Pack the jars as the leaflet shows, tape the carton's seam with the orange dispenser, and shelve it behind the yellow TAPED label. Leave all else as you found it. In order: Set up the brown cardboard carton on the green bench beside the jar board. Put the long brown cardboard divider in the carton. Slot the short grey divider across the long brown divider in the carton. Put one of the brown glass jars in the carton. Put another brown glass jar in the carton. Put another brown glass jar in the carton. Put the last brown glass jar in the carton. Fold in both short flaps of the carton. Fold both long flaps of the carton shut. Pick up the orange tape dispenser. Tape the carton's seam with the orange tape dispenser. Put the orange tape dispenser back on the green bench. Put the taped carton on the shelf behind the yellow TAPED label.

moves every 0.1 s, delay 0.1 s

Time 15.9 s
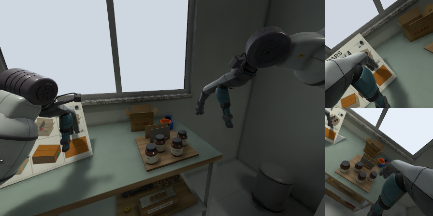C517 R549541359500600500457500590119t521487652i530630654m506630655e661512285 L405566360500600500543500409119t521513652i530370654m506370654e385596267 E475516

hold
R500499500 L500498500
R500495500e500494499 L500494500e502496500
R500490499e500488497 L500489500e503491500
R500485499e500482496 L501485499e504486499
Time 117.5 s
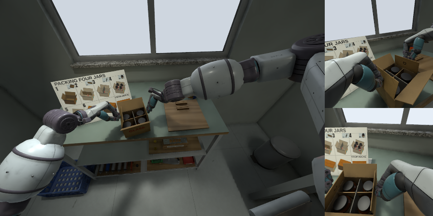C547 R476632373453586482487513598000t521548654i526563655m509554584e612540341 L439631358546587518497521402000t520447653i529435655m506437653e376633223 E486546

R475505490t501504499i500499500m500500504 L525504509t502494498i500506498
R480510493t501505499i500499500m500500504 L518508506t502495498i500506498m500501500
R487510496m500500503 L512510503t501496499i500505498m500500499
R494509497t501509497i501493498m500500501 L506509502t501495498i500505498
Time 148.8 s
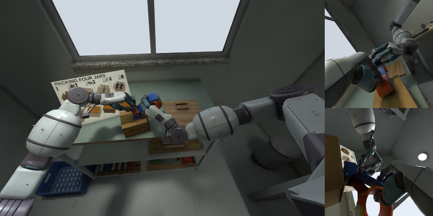C547 R483613374465503594434429478021t521536653i533578654m509576654e622575331 L459623367548586517419551470000t520445651i529435654m507438652e380626253 E486546

R526500511e519491488 L530509511
R526500511e518490488 L530509512
R525501511e517491489 L530509511
R525502510e517492489 L529508510
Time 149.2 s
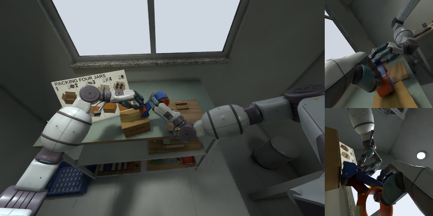C547 R493614378465503594434429478021t521536653i533578654m509576654e630571326 L470625371548586517419551470000t520445651i529435654m507437652e386628259 E486546

R525500509t501505499i500499499m500498499e516492488 L528504509t506471486
R525499508e516492487 L528503509
R525499508m500498500e515492488 L529502509
R523501508m500499500e513493489 L526501508
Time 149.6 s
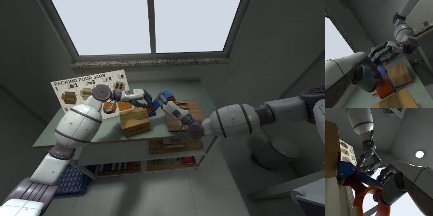C547 R504613382465503593434428478020t523536653i533578654m509575653e637568320 L482625375547586517419550470000t520445651i529435654m507437652e392629265 E486546

R515500506500500500500 L516501505
R505499503t498505499
hold
hold
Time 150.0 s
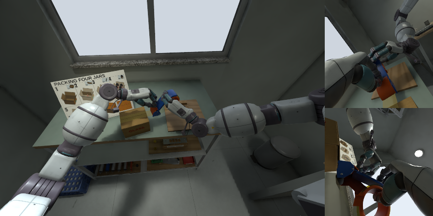C547 R507613384464503593434428477019t523537653i533578654m509575654e639567319 L486625377547586518419550470000t520445651i529435654m507437652e394629267 E486546

hold
hold
R502501500 L501501500
R502501500 L500501501
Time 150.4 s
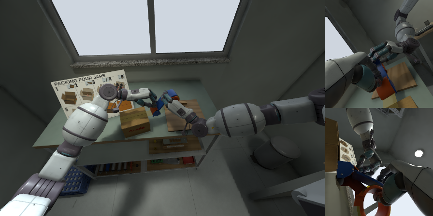C547 R508613384465503593434428478019t523537653i533578654m509575654e639567318 L486625377547586518419550470000t520445651i529435654m507437652e394629267 E486546

R501501500 L500501501
hold
hold
Rt499512497i499495499m500495498
Rt500524492i499489497m499490496
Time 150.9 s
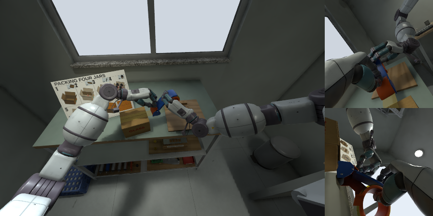C547 R508614384465503593434428478019t523537653i533578654m509575654e639567318 L486625377547586518419550470000t520445651i529435654m507437652e394629267 E486546

Rt501534487i498484495m499486493
Rt501531488m499487494
Ri498484495m499486494
Rt501530488
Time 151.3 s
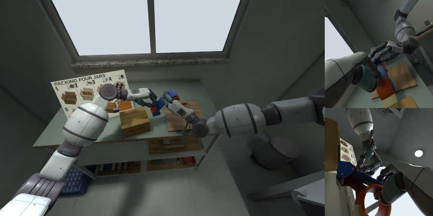C547 R508614384465503593434428478012t523542652i533576654m509573653e639567318 L486625377547586518419550470000t520445651i529435654m507437652e394629267 E486546

hold
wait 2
R500499500
hold
hold
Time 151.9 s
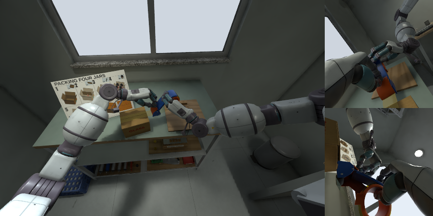C547 R508614384465503593434428478012t523541652i534575654m509572653e639567318 L486625377547586518419550470000t520445651i529435654m507437652e394629267 E486546

R500500500
hold
L496494498t505474488i499519491m500506497
L488484496t504488495i500509496m500500499
L477475493t502503500i501499499m499495501
L468474489t502512502i501493501m500490502
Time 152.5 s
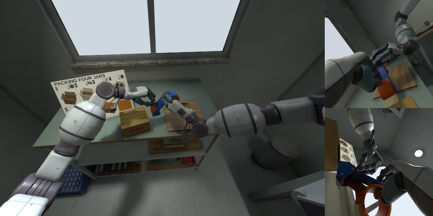C547 R508614384465503593434428478012t523541652i534576654m509572653e639567318 L481620375547586518419550470000t520445651i529434654m506436653e390627266 E486546

L460475486i500493501
Rt500530488i497484494m499486493 L454474483m500494501
L451472482i501498500e468484482
L451473481e469483481
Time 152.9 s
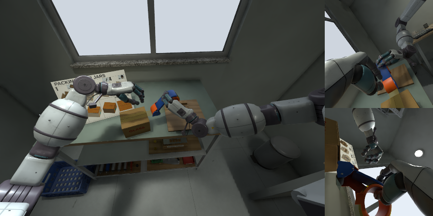C547 R508614384465503593434428478012t523541652i533576654m508572653e639567318 L462608368547586518419550470009t521457653i529427655m506427654e379621259 E486546

L462480485e477487485
L481490492
hold
hold
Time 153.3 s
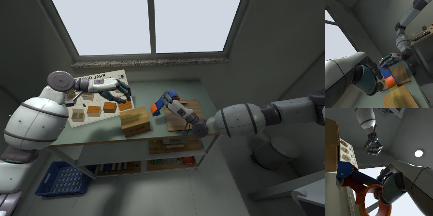C547 R508614383465503593434428478012t523541652i533575654m508572653e639567319 L453603364547586518419550470009t521457653i530427655m506427654e373618255 E486546

hold
hold
hold
Rt499530488 L499500500
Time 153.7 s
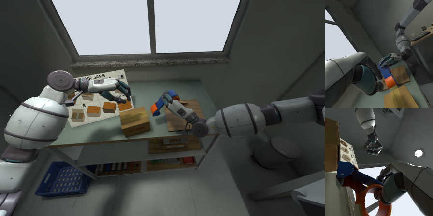C547 R508613384465503593434428478012t523541652i533575654m508572653e639567318 L453603364547586518419550470009t521457653i530427655m506427654e373618255 E486546

L499500500
hold
hold
R494493499503500493500
R487487499505500486500
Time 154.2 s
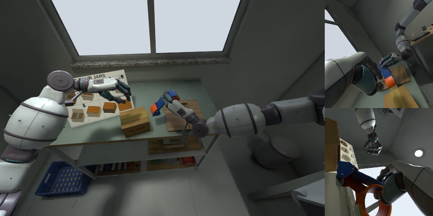C547 R508614383465503594433429477012t523541652i533576654m508572653e639566318 L452603364547586518419550470009t521457653i530427655m506427654e372618255 E486546

R484483499505500482500
R483485497505500482500e501482502
R482488494505500482500e498484505
R480492492506500482500t497529488e495487508
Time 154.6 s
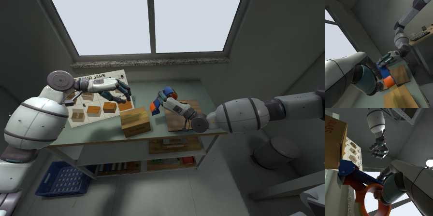C547 R501607383466504594419449473012t523541652i533576654m508571653e639560320 L452603364547586518419550470009t521457653i530427655m506427654e372618255 E486546

R479497491506500482500e493490509
R479495492506500483500e490488511
R479496491506499483500e488486513
R478499491506499482500
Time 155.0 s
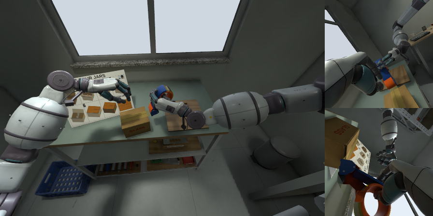C547 R492606379467503594409472470012t523541652i533576654m508571653e635556325 L452603364547586518419550470009t521457653i530427655m506427654e372618255 E486546

R477500492506500482500
R477503492506500483500
R481506493505500485500e476484519
R487506495504500487500e480484516
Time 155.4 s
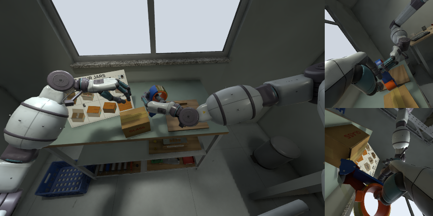C547 R483606375468502595405498468012t523542652i533576654m508571653e626550332 L452603364547586518419550470009t521457653i530427655m506427654e373618255 E486546

R496507498t495529488e490492508 L500499500
R503512500e499502501
R507511503500500499500e503504497
R508513503e503505498
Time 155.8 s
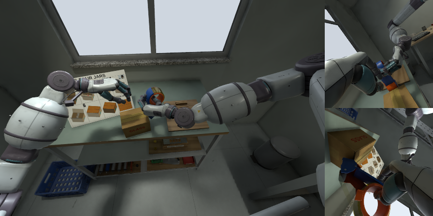C547 R481609375468502595406506468012t523542652i533576654m508571653e624550334 L452603364547586518419550470009t521457653i530427655m506427654e373618255 E486546

hold
R501501501
hold
hold
